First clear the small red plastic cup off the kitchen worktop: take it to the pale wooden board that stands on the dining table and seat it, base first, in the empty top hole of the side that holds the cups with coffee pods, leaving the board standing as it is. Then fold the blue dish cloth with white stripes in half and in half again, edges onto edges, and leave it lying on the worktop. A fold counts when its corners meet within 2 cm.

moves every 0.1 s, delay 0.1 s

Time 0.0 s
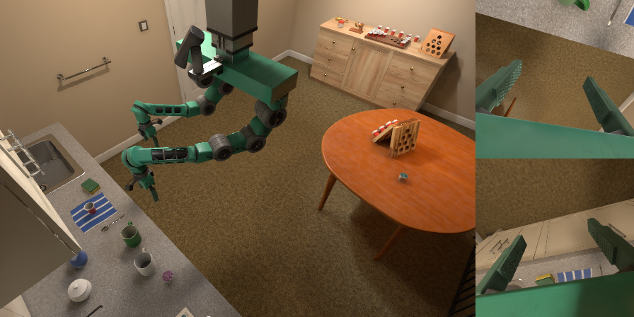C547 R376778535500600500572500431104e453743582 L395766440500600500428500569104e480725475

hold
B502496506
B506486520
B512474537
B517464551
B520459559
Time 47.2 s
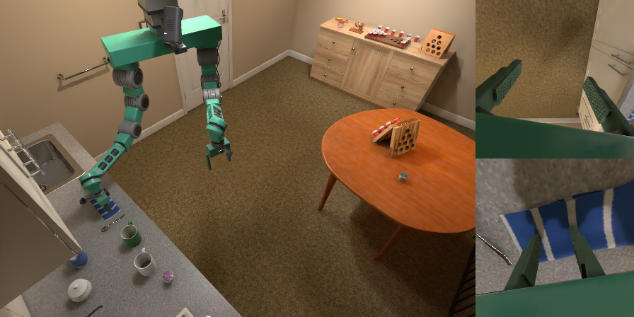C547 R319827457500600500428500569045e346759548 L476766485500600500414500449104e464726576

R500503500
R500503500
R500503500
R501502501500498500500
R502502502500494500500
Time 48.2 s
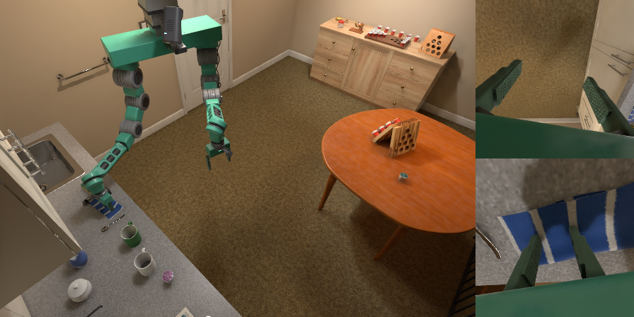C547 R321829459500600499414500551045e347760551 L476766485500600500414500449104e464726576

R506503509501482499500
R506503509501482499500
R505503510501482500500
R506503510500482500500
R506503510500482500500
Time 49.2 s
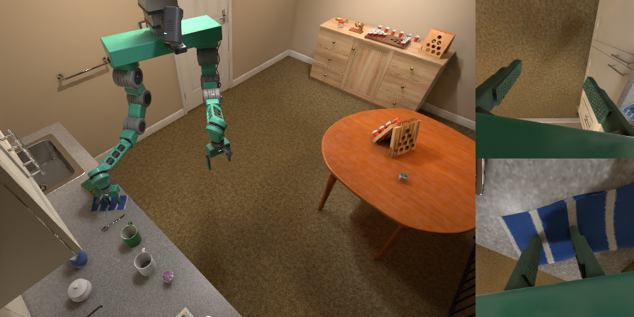C547 R326829467500600500401500487045e350761559 L476766485500600500414500449104e464726576

R504503510500483500500
R503503510501482500500
R503503509501482500500
R503503509501482500500
R503503509501482500500
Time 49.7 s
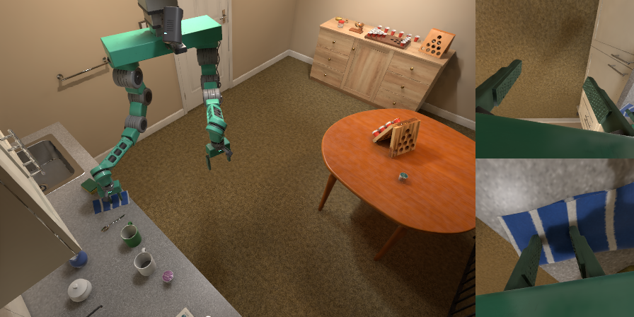C547 R327829471500600500410500457045e351761563 L476766485500600500414500449104e464726576

R502503509500482500500
R502503509500482500500
R501503509501484500500
R501503507501488500500
R501503505500492500500
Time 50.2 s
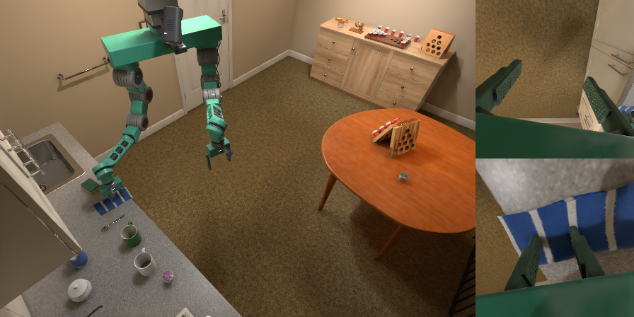C547 R328829475500600500427500431045e352761567 L476766485500600500414500449104e464726576

hold
hold
R500503502
hold
R501495501
R501485503
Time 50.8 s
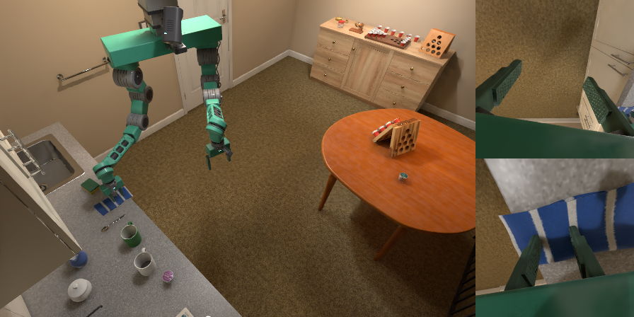C547 R328829475500600500431500428045e352761567 L476766485500600500414500449104e464726576

R504481506497500504500
R508485510490500510500
R514493517484500515500
R517496521480500519500
R518496521478500521500
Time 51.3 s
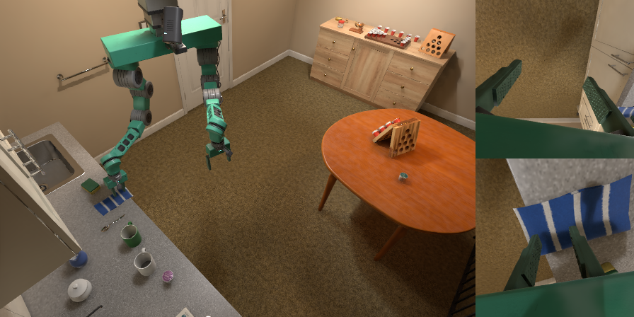C547 R333822481483597483433476430045e355761589 L476766485500600500414500449104e464725576

R519496521477500521500
R516498518477500521500
R512504514477500521500
R507510507477500521500
R502515502477499521500
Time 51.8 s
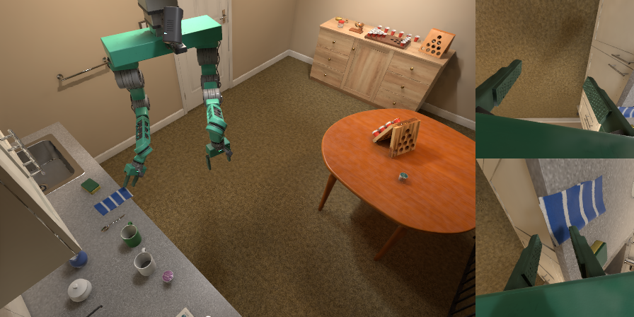C547 R341822490449570449452428450045e342758610 L476766485500600500414500449104e464726576

R499516498479499519500
R498513495483499515500
R495508492488499510500
R490505488
R486502486
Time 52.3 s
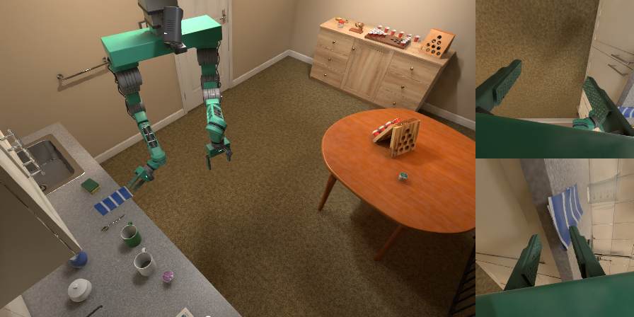C547 R339828488436535432476406474045e340763605 L476766485500600500414500449104e464726576

R486500485500500500500
R489500489
hold
hold
hold
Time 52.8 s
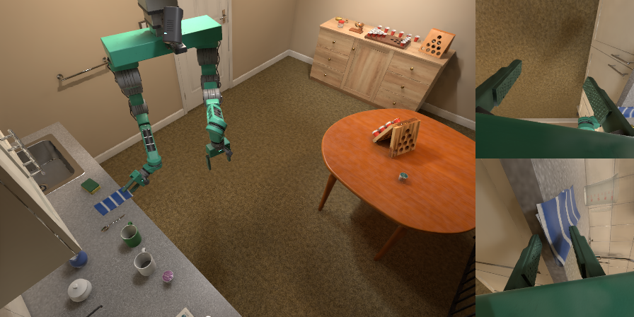C547 R334828483435535432476406475045e344764605 L476766485500600500414500449104e464726576

R500500500
R500500500500500500460
R500500500500500500460
R500500500500500500460
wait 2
R500500500500500500461
hold
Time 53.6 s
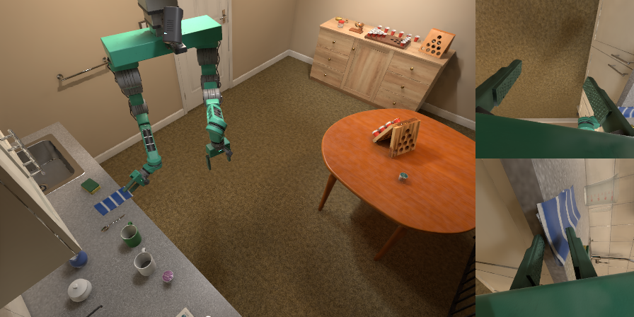C547 R334828483435535432476406475027e344764605 L476766485500600500414500449104e464726576

hold
hold
hold
hold
hold
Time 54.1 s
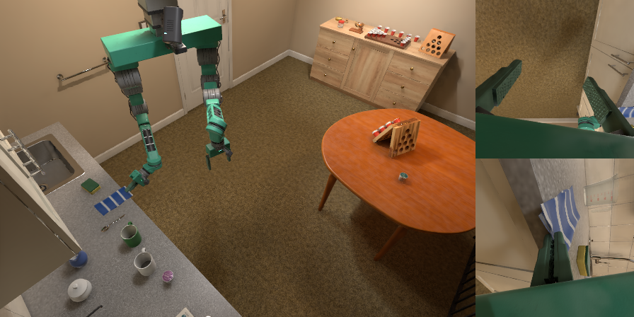C547 R334828483435535432476406475003e344764605 L476766485500600500414500449104e464726576

R500500500501500499500
R499493498507500494500
R497484496513500488500e506494509
R494475492519501483500e514494506
R491474489522501480500
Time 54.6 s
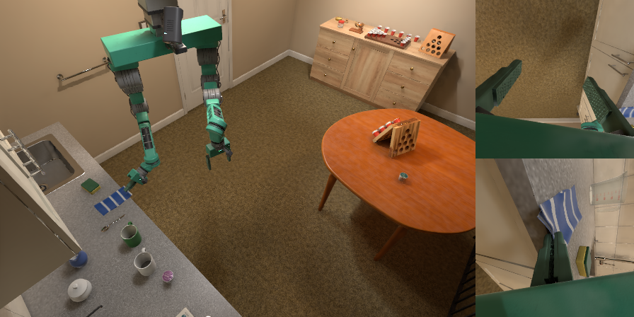C547 R333824482440551438465414463003e347762607 L476766485500600500414500449104e464726576

R488476485523500478500
R486480483524499478500
R484485480524499478500
R482489478523499478500
R484493481520500481500
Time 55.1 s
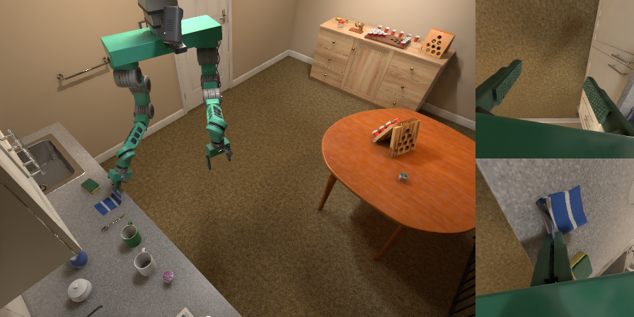C547 R325813473469590468438456435003e355762583 L476766485500600500414500449104e464726576

R488496487515500486500
R493499494509500493500
hold
hold
R500500500
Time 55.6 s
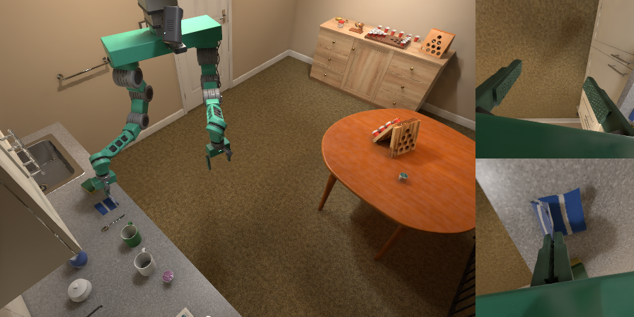C547 R321812468485598486432479429003e352760569 L476766485500600500414500449104e464726576

hold
R498501497502500497500
R493503493507502491500
R488506488512503486500
R486508486516502484500
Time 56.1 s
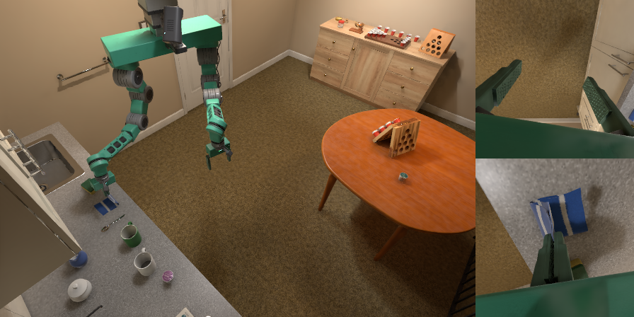C547 R319813466493599492430490429003e348758558 L476766485500600500414500449104e464726576

R487511487517501484500
R490513489515501485500
R492515491513501487500
R493517493511501488500
R494519493506500493500
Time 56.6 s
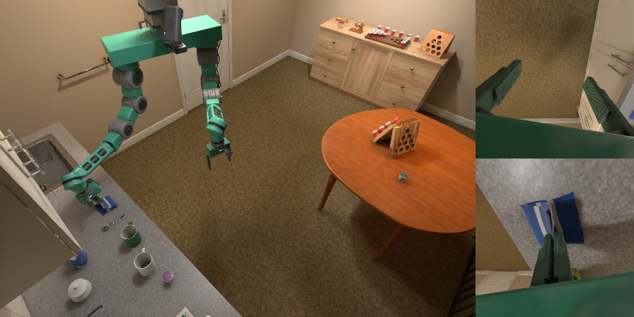C547 R313820460521596520431529434003e335746532 L476766485500600500414500449104e464726576

R494520494
R498515498
hold
hold
hold
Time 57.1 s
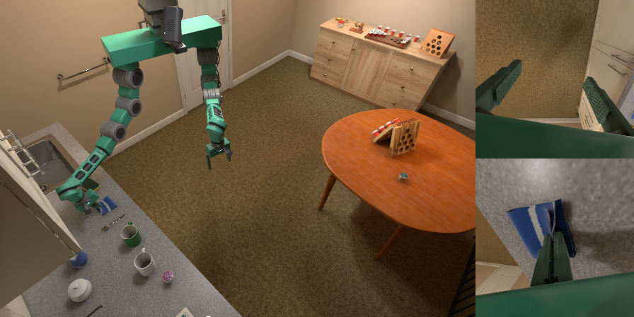C547 R311826459525594523432534435003e333745528 L476766485500600500414500449104e464726576

R500500499500500500513
R499499499
R499498499
R499498499
R499498499
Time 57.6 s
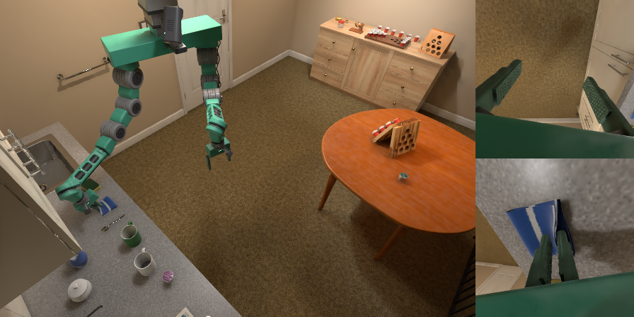C547 R311826458525594523432534435016e332744528 L476766485500600500414500449104e464726576

R498496498
R495490495
R492483492499500501540
R493474492495500506540
R498469497490500511540
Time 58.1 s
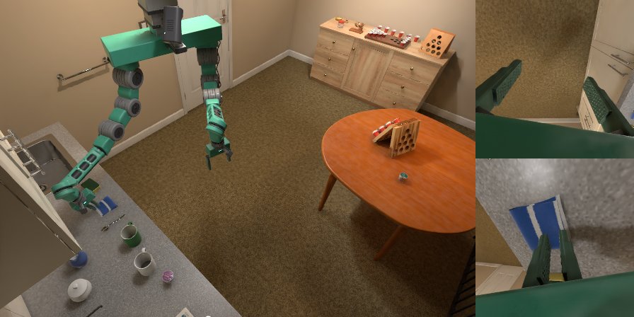C547 R308818455521596520431529434016e332743528 L476766485500600500414500449104e464725576

R512467505488500513540
R523466509488500513540e528522543
R526470510491500510540e524518537
R522478509493500507540e517511527
R513488505497500504540
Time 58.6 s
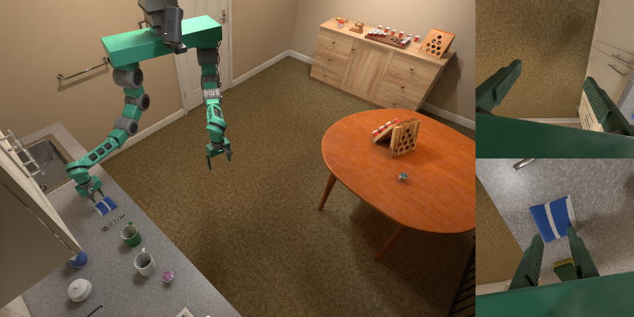C547 R317803459501600501428501431047e345752548 L476766485500600500414500449104e464726576

R505496502499500501540
R501499500500500500540
R500500500500500500535
hold
hold
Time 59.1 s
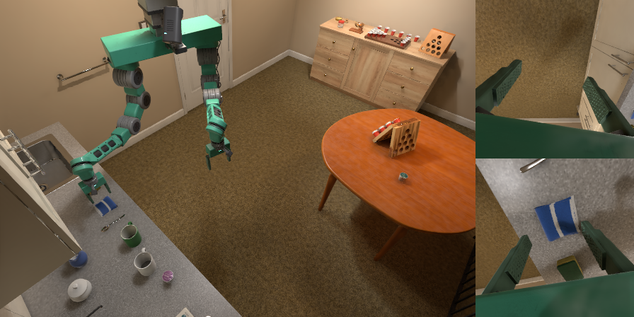C547 R319802459500600500428500431092e346753549 L476766485500600500414500449104e464726576

hold
hold
hold
hold
hold
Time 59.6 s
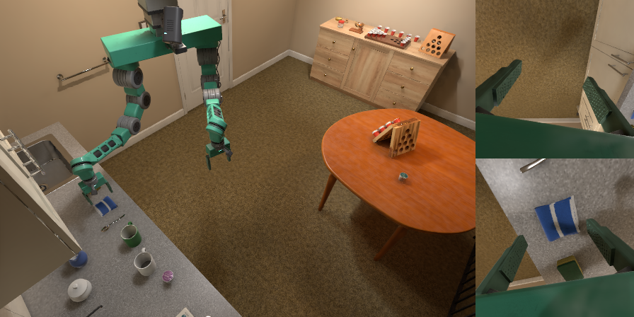C547 R319802459500600500428500431100e346753549 L476766485500600500414500449104e464726576

hold
hold
hold
hold
hold
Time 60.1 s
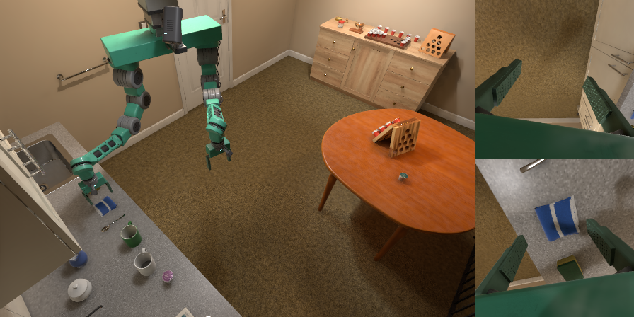C547 R319802459500600500428500431100e346753549 L476766485500600500414500449104e464726576

done
